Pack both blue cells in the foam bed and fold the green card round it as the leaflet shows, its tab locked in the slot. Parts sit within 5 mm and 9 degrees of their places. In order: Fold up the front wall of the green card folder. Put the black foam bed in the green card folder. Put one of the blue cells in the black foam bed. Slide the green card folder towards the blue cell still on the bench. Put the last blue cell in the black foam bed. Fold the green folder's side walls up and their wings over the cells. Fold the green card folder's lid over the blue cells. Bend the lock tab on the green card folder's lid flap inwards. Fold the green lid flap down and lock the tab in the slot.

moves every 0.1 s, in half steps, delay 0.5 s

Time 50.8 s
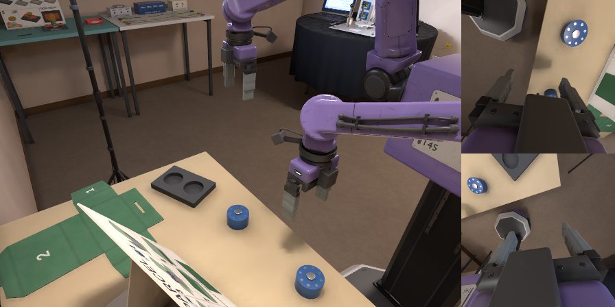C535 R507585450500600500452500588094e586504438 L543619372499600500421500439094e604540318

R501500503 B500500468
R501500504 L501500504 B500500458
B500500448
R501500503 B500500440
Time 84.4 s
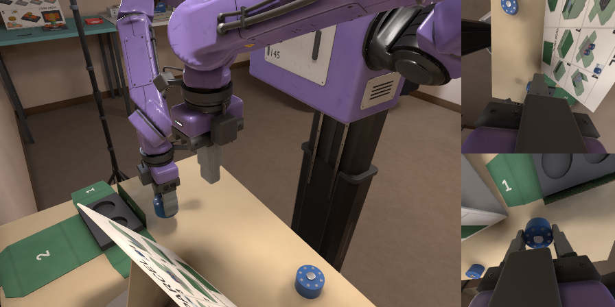C535 R461628382500600500448500585055e452519445 L494579347500600500424500435000e565494313

R457500496
R480498497499502502500
hold
hold
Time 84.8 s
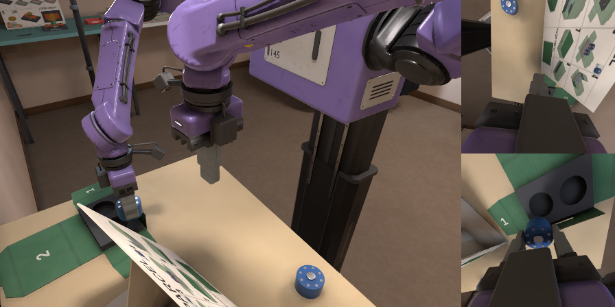C535 R440629380500600500455500589055e449525448 L494579347500600500424500435000e565493313

hold
hold
R499516497
R499532497
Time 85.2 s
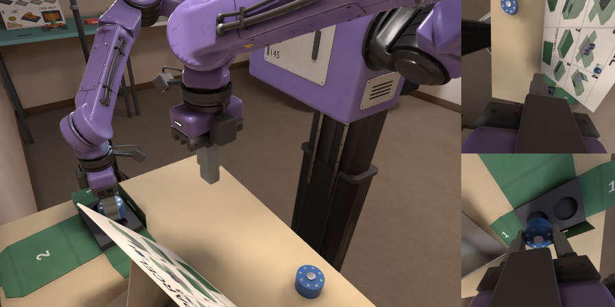C535 R432629380500600500457500590055e449528448 L494579347500600500424500435000e565493313

R499542497
R499538497500502500500e503536491
R500530500
R502526501
R500522500
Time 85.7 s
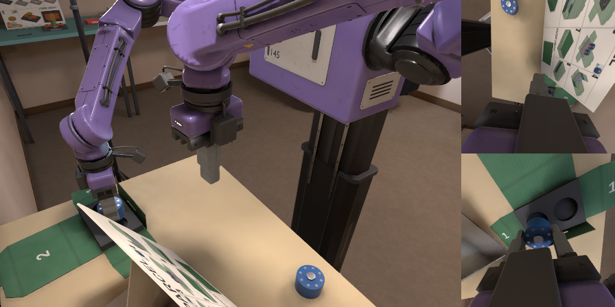C535 R432631380500600500458500591055e449529447 L494579347500600500424500435000e565493313

R502520501
R500512500
hold
hold
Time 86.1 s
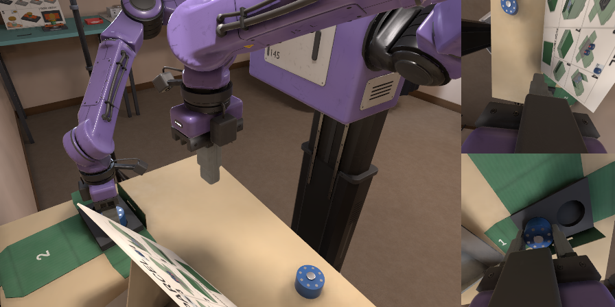C535 R432638379500600500458500591055e450535446 L494579347500600500424500435000e565494313

hold
R500502500500500500514
hold
hold
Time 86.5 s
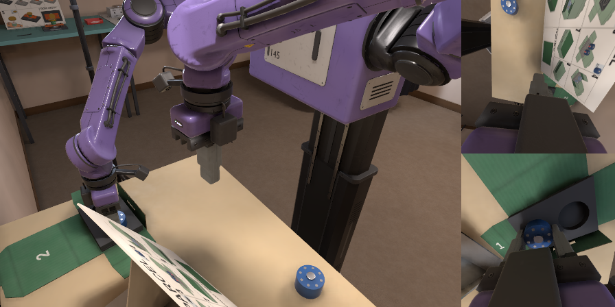C535 R432641379500600500458500591055e451537445 L494579347500600500424500435000e565494313

hold
hold
hold
R500468500
R501438504 L496504505500500500514
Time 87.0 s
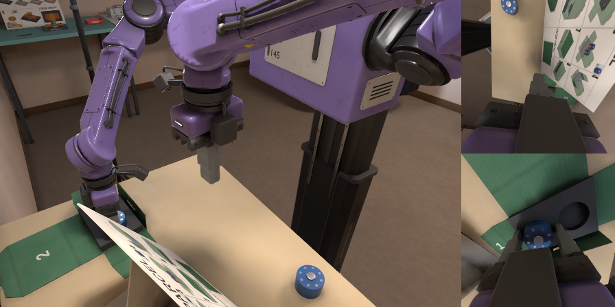C535 R432641379500600500458500591069e451538445 L494579347500600500424500435000e565494313

R498420525500498500500 L473528523500500500508
R495428551501496498500e477440562 L447556543
R488452585501494498500e474448584 L429576560500500500508
R485476607501492498476e475460597 L420582568500500500513
R484492621500492500500e480468603 L420582568
R487494625500492500475e485474605 L422582567501500503503
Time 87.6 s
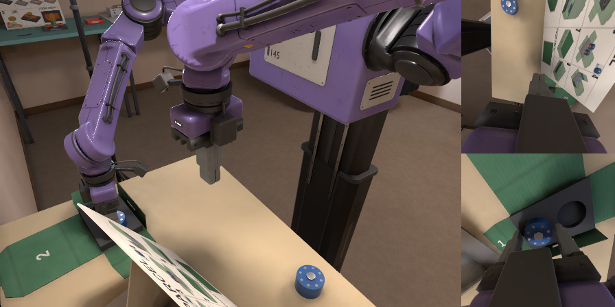C535 R432637379500600500458500591069e450534446 L494579347500600500424500435013e564494313

R490494623501492498500e492480609 L423582565
R490494623503490499491e499484608 L423582565
R487496625503490499500e506492612 L421582566
R485496624502492501491 L420582568
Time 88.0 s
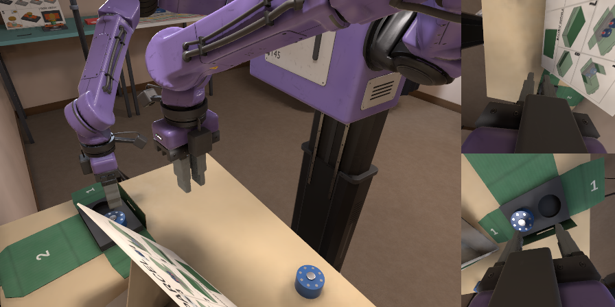C535 R430627392500600500455500589061e446524459 L483591356501600500424501435019e547498318

R485498624500492500500 L420582568
R487496625501492498492 L423582565499502502505
R487496625503492499500e537512614 L429576560
R488496623503492499490e546522615 L436568552
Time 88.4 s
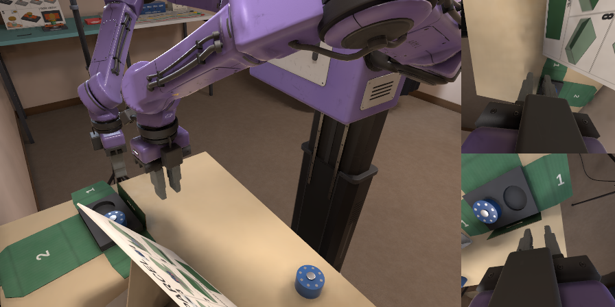C535 R429626414500600499451500587027e444519478 L469605368501600500424501435022e529509328

R488496616502492501500e552530608 L453550539499500502497
R490496604502492501500e554530595 L470530526
R493500576e543528567 L485514512
R497500546
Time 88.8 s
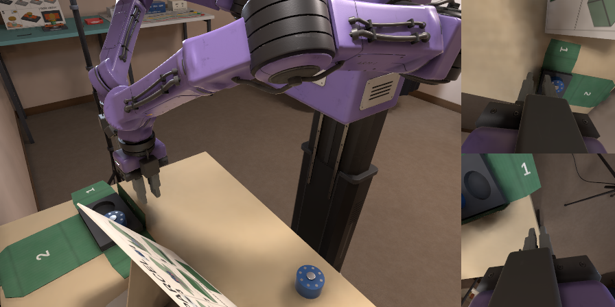C535 R426625436500600499446501584010e448518499 L455620380501600500424501435024e516523341

R499500521503498499500 L498500499501500503500
L499502497
R499500504
L500500500
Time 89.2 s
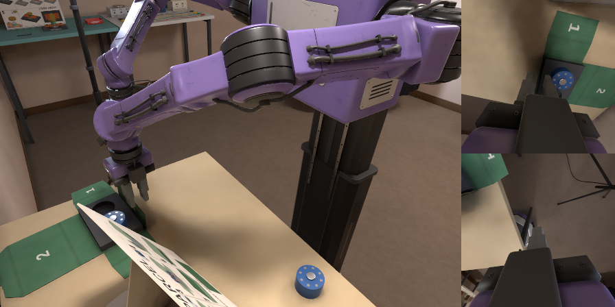C535 R424624456500600499442501581000e457523519 L446630388501600500424501435024e511535354

hold
hold
hold
hold
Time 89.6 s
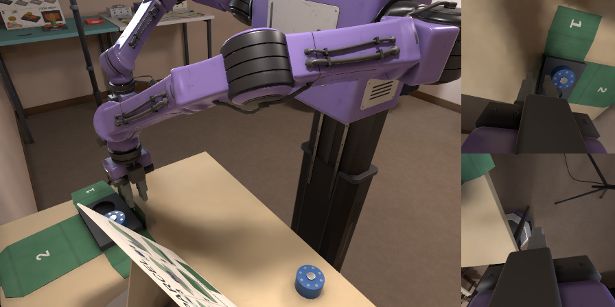C535 R424624462500600500441500580000e461526524 L445631388500600500424500435024e511536355

hold
L499522496
L498542493
L500554494
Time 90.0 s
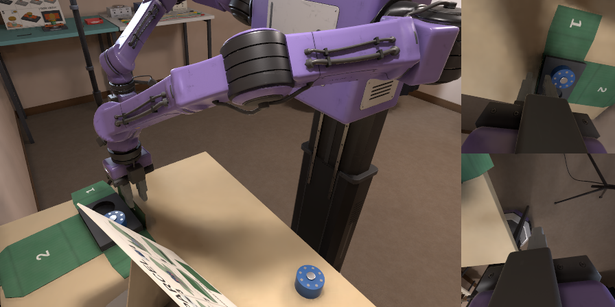C535 R424624462500600500441500580000e461526524 L445631388500600500424500435024e511536355

L499548496
L501530498
hold
L500502500
L500500500499500502476
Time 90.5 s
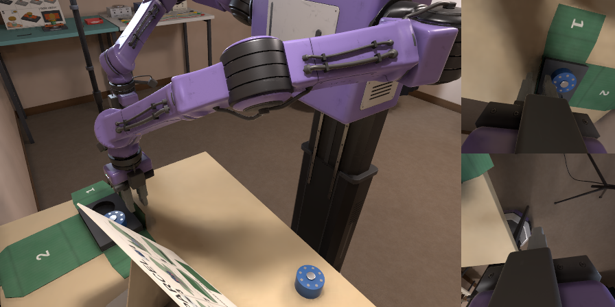C535 R424624462500600500441500580000e461526524 L445635387500600500424501435024e511539355

hold
hold
hold
hold
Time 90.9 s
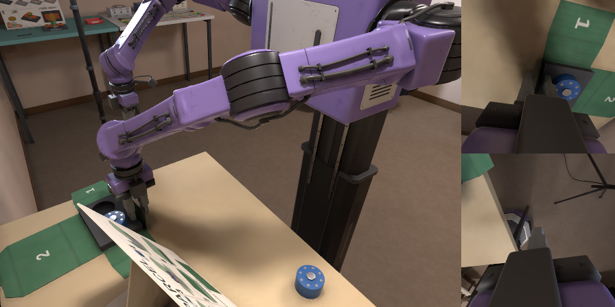C535 R423624462500600500441500580000e461526524 L445640387500600500424500435024e511543357

hold
L506498506
L516496514
L538496532
L555496548
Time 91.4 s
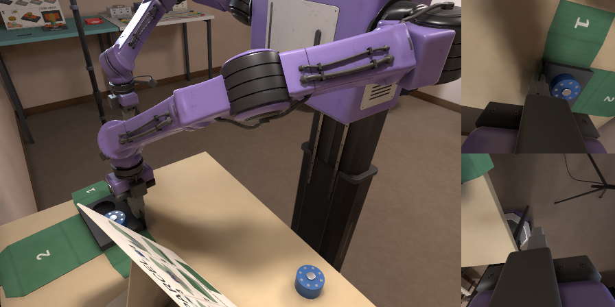C535 R423624462500600500441500580000e461526524 L445640387500600500424500435001e511543357

L568498561
R502500501 L572498562
L572500562501500498500e496474507
L572500562
L575500559
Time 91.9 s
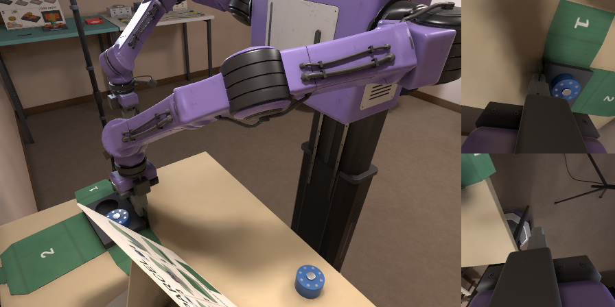C535 R423624462500600500441500580000e461526524 L447640388499600500424499435001e511541356

L579498552500504500500
L586498540500508500500
L589498524501512498500
L593500506501514498500
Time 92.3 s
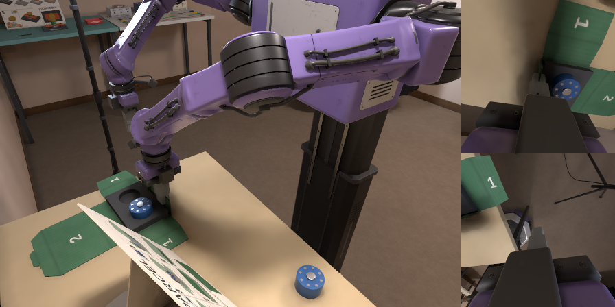C535 R424624462500600500441500580000e461526524 L460640400499600500424499435001e511536355

L592500491501518498500
L593500481501520498500
L592498476500520500500e509470480
L592500476500520500500e508470484
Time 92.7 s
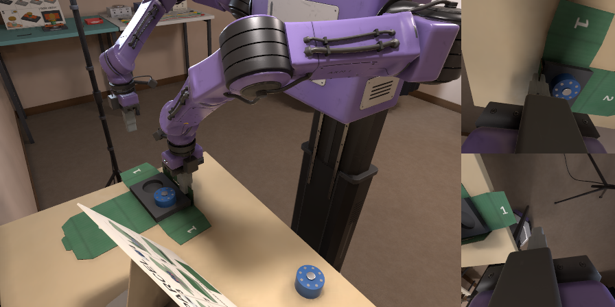C535 R424624462500600500441500580000e461526524 L474640410499600500423499437001e511532356

L589500480501520498500e507474492
L569500483501516498500e506484489
L544502488e504494495
L519500494e502498494
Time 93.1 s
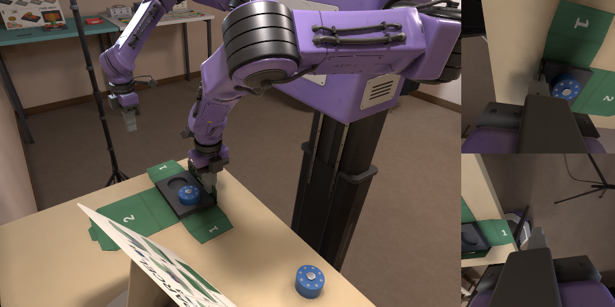C535 R424624462500600500441500580000e461526524 L490640409499600500416500445001e512527352

hold
L502500501
hold
hold
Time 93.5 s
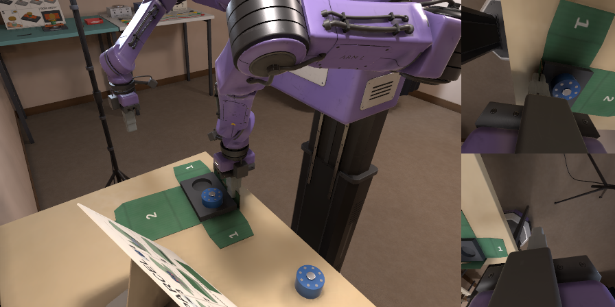C535 R424624462500600500441500580000e461526524 L506640405499600500410500456001e513522350

L500500500500500500519
hold
hold
hold
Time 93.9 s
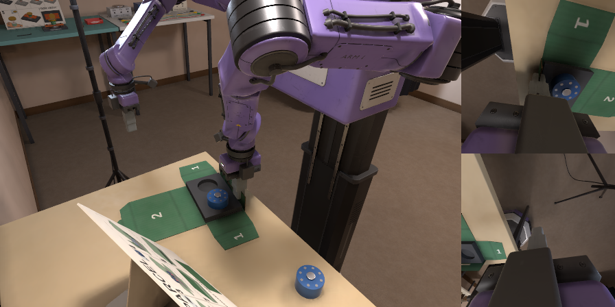C535 R424624462500600500441500580000e461526524 L508640404500600500410500457001e513522349

hold
hold
hold
L502470501
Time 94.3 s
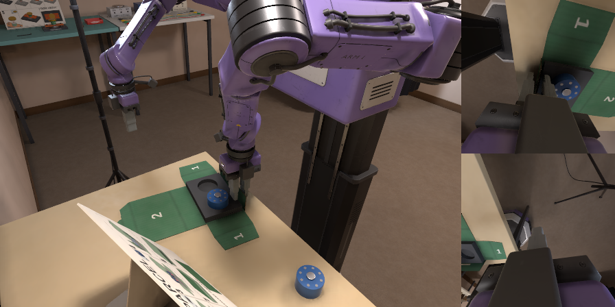C535 R424624462500600500441500580000e461526524 L508640405500600500410500457020e513522349

L501442496500502500500
L501424477500504500500
L501430454500508500511
L503452423498512499500
L503474398498516499507
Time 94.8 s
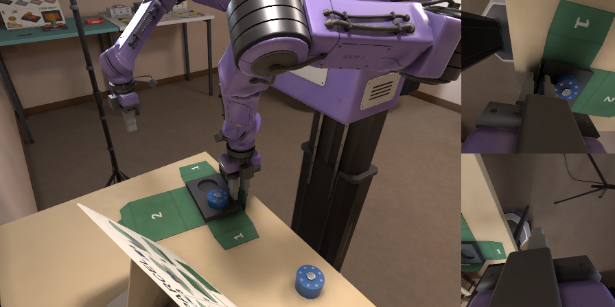C535 R424624462500600500441500580000e461526524 L508640405500600500410500457020e513522349

L504490383500518500500
L504496381501518498507
L506496382501518498500
L504496381498518499508e562472449
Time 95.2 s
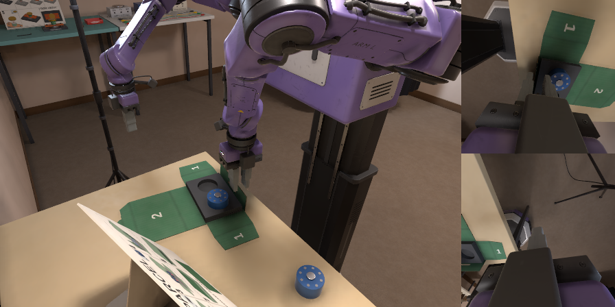C535 R424624463500600500441500580000e461526524 L508629401499600500409500459031e517513344

L504496381498518499500e562472455
L504496383498518499506
L503496387500516500500
L503496398500514500500
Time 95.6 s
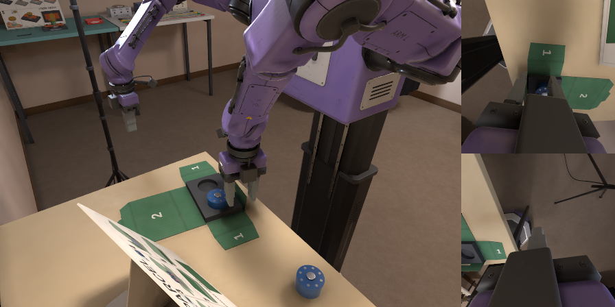C535 R424624462500600500441500580000e461526524 L509626382499600500405500468045e527506332

L502498425498510499500
L501500458498506499500
L499500483
L499498496500502500504
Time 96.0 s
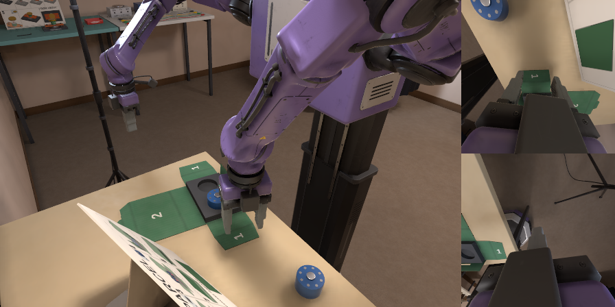C535 R424624462500600500441500580000e461526524 L509625361500600500402500479059e539502322

hold
L502500501500500500497
hold
hold
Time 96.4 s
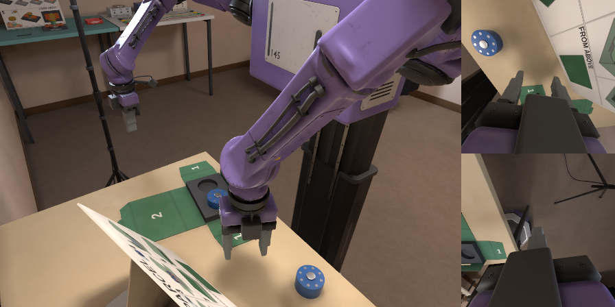C535 R424624462500600500441500580000e461526524 L510625346500600500401500487059e547501317

hold
hold
B496500505
B483500518
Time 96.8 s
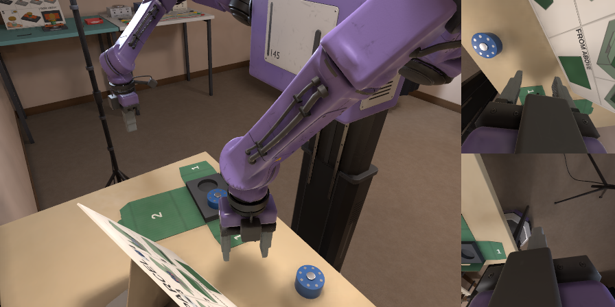C535 R424624462500600500441500580000e461526524 L509625345500600500401500487063e548500317

R503498499 B468499534
L510496501 B457498547
B454498549
B460498541
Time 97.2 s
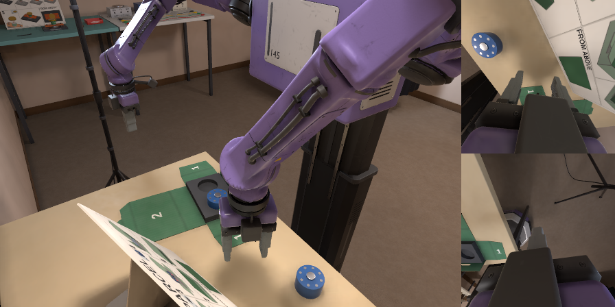C535 R424624462500600500441500580000e461526524 L510625346500600500401500487060e548501317

B474499526
L488504498
R489508496
L491504497
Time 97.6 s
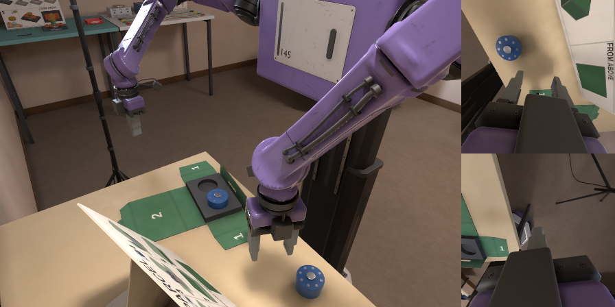C535 R431624456501600500434500575000e463526521 L527625347500600500402500478060e568501322

hold
hold
hold
hold
